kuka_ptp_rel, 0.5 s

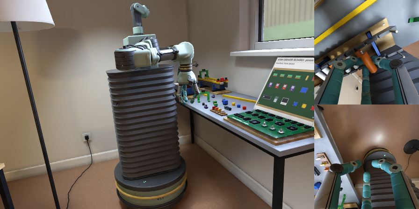R joints 101 125 -103 136 -129 109 14, 141 -492 836, 1 7 -100, -78 62 3, 30, tips 0 -23 147, 20 12 147, -20 12 147. L joints 82 22 -86 126 -133 117 -24, 347 47 849, -3 1 -100, 2 -100 -1, 20, tips 0 21 147, 13 -11 144, -13 -11 144. Torso joints 287. Base. Camera -253 -1479 1093, 23 94 -24, 96 -26 -10

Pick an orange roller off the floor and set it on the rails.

R: PTP_REL {A1 0.01, A2 -0.01, A3 -0.04, A4 -0.06, A5 0.00, A6 -0.02, A7 -0.03}
R: GRIP(29.9)
L: PTP_REL {A1 -0.61, A2 -0.42, A3 -0.80, A4 -0.47, A5 -0.65, A6 -0.72, A7 0.38}
L: GRIP(5.3)
